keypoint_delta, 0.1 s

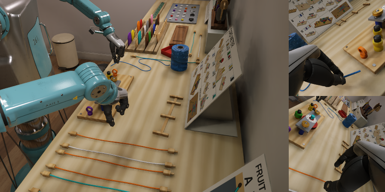R -89 491 562, 0 100 0, 47 0 89, 25, tips 15 19 124, 15 75 125, 7 43 74. L -150 590 1123, -9 98 -20, -91 0 41, 0, tips 15 -40 126, 17 -54 126, 7 -45 63. Base. Camera 643, -1 59 81, 100 1 0

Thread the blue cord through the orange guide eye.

R500500500502500504498500496t500500500i500499500m500500500 L501500494503500493505500498t501488496i501512496m500500500 B500500500
